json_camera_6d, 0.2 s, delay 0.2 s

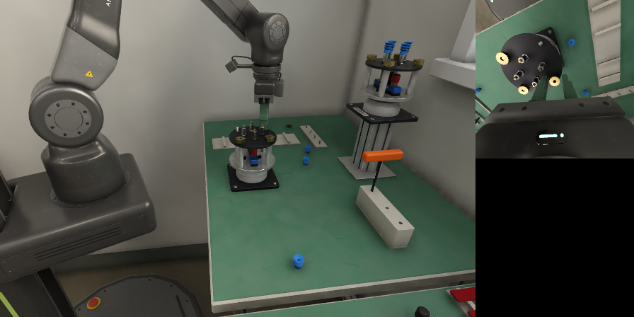R 70 -96 737, 0 86 50, 14 -50 85, 28. Base. Camera 1259, -1 -86 -51
{"arm": {"position": [0.070, -0.096, 0.737], "rotation": [-0.990, -0.070, 0.127, 0.144, -0.500, 0.854], "gripper": 0.028}, "base": [0.000, 0.000, 0.000]}

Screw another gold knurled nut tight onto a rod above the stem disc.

{"arm": {"position": [0.069, -0.096, 0.737], "rotation": [-0.825, -0.289, 0.486, 0.565, -0.422, 0.708], "gripper": 0.000}, "base": [0.000, 0.000, 0.000]}
